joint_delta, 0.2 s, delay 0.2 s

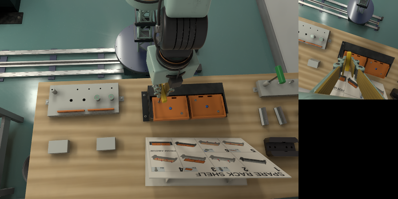R joints 0 40 116 1 23 -11, 719 -2 196, 2 0 -100, -17 99 0, 17. Torso joints 310. Base. Camera 977 -108 871, -32 8 -94, 7 100 6

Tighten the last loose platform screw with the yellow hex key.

R500504487501521879483 B500500500
